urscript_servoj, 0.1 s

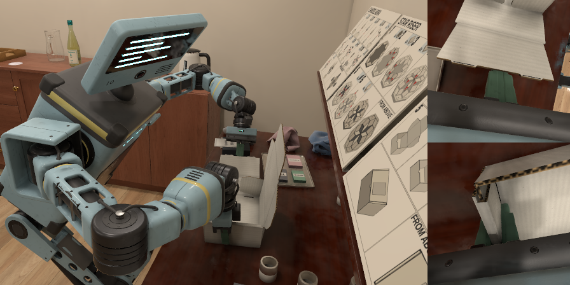R joints 123 40 -92 112 85 -79 -114, 503 -139 25, 9 11 -99, -10 99 10, 9. L joints 140 67 -110 115 -60 54 -48, 481 219 77, 6 -60 -80, -99 -10 0, 0. Torso joints 281. Base. Camera 609 -874 669, -18 88 -43, 98 22 4
servoj([2.1500, 0.7038, -1.6132, 1.9496, 1.4750, -1.3842, -1.9882]) # right
rq_move(235) # right
servoj([2.4402, 1.1629, -1.9260, 2.0071, -1.0558, 0.9349, -0.8321]) # left
rq_move(255) # left
set_torso([0.281])
set_base([0.000, 0.000, 0.0000])

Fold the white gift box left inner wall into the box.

servoj([2.1692, 0.6747, -1.6266, 1.9455, 1.4647, -1.4225, -1.9732]) # right
rq_move(255) # right
servoj([2.4618, 1.1472, -1.9434, 2.0117, -1.0522, 0.9223, -0.8179]) # left
rq_move(254) # left
set_torso([0.279])
